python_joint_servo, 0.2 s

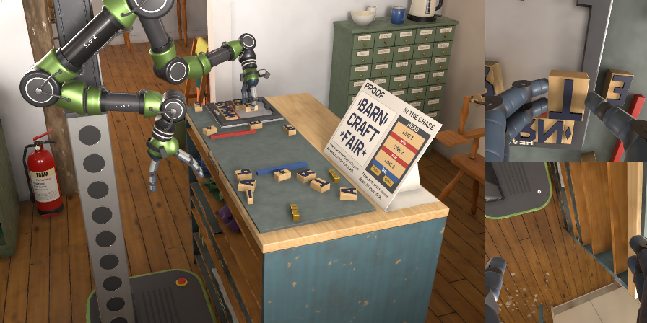R joints 10 -58 142 -1 -107 -3, 108 -226 96, 27 -3 -96, 96 -11 27, 126, tips 0 -75 146, 12 74 147, -12 74 147. L joints 22 12 88 40 -111 81, 510 321 81, 0 0 -100, 3 -100 0, 34, tips 0 27 145, 12 -25 147, -12 -24 147. Torso joints 755. Base. Camera -92 -1599 876, 25 85 -47, 96 -29 -1
right.servo_j([0.171, -1.020, 2.470, -0.023, -1.874, -0.056])
right.gripper.move(0.126)
right.move_thumb(0.000, -0.075, 0.146)
right.move_index(0.012, 0.074, 0.147)
right.move_middle(-0.012, 0.074, 0.147)
left.servo_j([0.379, 0.216, 1.539, 0.700, -1.936, 1.420])
left.gripper.move(0.034)
left.move_thumb(0.000, 0.027, 0.145)
left.move_index(0.012, -0.025, 0.147)
left.move_middle(-0.012, -0.024, 0.147)
torso.move(0.755)
base.move(0.000, 0.000, 0.000)

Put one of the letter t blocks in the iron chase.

right.servo_j([0.176, -1.020, 2.470, -0.025, -1.874, -0.061])
left.servo_j([0.379, 0.215, 1.526, 0.697, -1.926, 1.411])
left.gripper.move(0.020)
left.move_thumb(0.000, 0.017, 0.142)
left.move_index(0.012, -0.017, 0.145)
left.move_middle(-0.012, -0.015, 0.144)
